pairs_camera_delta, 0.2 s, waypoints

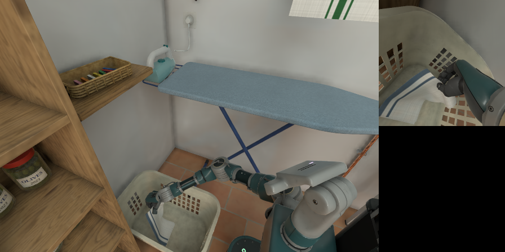R -219 492 1158, -1 78 63, -91 -27 31, 1, tips 16 42 123, 22 57 126, 3 59 125, -13 53 122, -27 54 110. Camera 1320, 0 -78 -63

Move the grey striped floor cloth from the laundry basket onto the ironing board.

position x=+0 y=-18 z=-13 grip=-1 thumb thumb_x=+2 thumb_y=+18 thumb_z=-7 index index_x=-2 index_y=-14 index_z=-5 middle middle_x=+0 middle_y=-6 middle_z=-2 ring ring_x=+0 ring_y=-1 ring_z=+0 little little_x=+0 little_y=+0 little_z=+0
